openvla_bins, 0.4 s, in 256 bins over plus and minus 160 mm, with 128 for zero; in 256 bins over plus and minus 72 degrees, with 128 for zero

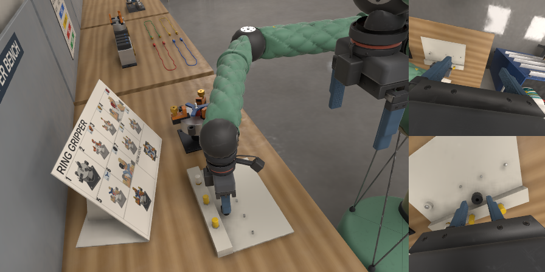R 54 169 815, 10 79 61, 8 60 -79, 43. L 246 -27 507, 10 79 61, 24 57 -78, 110. Camera 686, -10 -79 -61

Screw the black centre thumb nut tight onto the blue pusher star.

130 140 137 128 128 128 99 128 128 128 128 128 128 255
